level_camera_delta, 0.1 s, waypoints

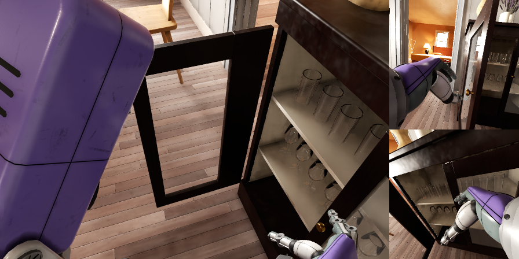R 196 487 205, -13 64 75, 96 -11 26, 96, tips 15 -12 123, 21 106 124, 4 106 125, -13 107 122. L -251 658 658, 75 58 -33, -63 47 -61, 44, tips 15 -17 124, 21 -76 125, 4 -76 125, -12 -77 122. Camera 1314, 0 74 67, 100 1 0

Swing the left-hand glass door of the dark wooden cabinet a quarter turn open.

R500500500 L498498500500500500501t500501500m499500500r500500500
